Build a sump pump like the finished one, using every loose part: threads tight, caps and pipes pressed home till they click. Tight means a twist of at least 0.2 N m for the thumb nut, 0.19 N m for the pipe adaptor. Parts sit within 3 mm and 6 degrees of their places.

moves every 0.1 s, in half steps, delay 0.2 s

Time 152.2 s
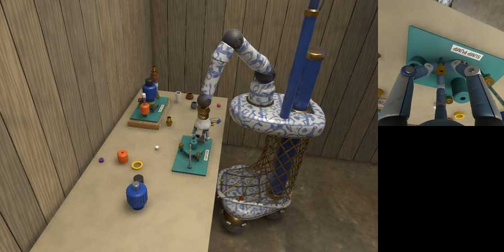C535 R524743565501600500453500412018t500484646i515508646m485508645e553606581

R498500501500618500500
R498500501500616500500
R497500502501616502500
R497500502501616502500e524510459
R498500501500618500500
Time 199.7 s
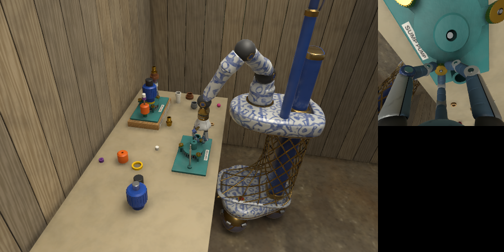C535 R523744565499600501454499589018t500483645i515507646m487510646e565611561

R499498498500516500500i466485475m529478476
R499498498500516500500
R500498500498514501500e505502492
R500496500498512501500i465487475m527476476
R500498500500510500500
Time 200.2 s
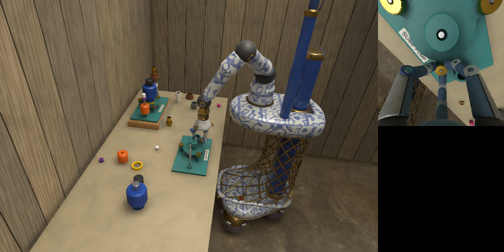C535 R523744565500600501467499594018t500483645i516506646m488512646e566612559

R500498500500510500500i465489475m527474476
R500498500500510500500
R502498499500510500500
R502498499500508500500i465491476m526473475
R502498499500506500500
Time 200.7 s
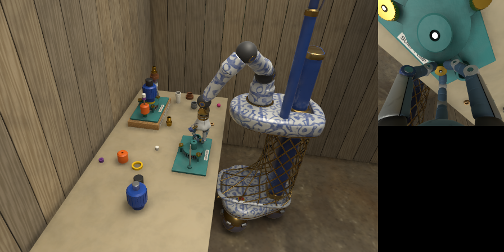C535 R523744565499600500476499597018t500483645i516505646m487512646e567613558

R502498499500506500500i464492476m525471475
R502498499500506500500
R502498499500506500500
R503498501500506500500i465492476m525470475
R502498499500506500500i467488476
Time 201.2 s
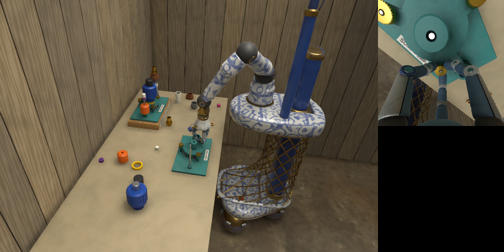C535 R523744565499600501481499598018t500483645i514508646m487512646e567613557

R502498499500506500500t501524485m525469474
R502498499500506500500t501524485i469486477m524469474
R502498499500506500500
R502498499500506500500
hold
